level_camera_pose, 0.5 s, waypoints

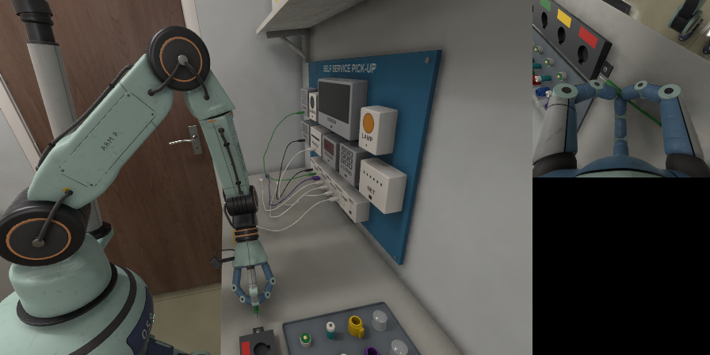R -73 516 405, 8 81 -58, -10 59 80, 7, tips 0 -16 131, 9 4 132, -8 3 133. Base. Camera 539, -4 42 91, 100 9 0
R482629351508581442490559580007t500500500i500500500m500500500 B500500500

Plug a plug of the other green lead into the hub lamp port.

R482627351508580440490561579000i495498497m506498497
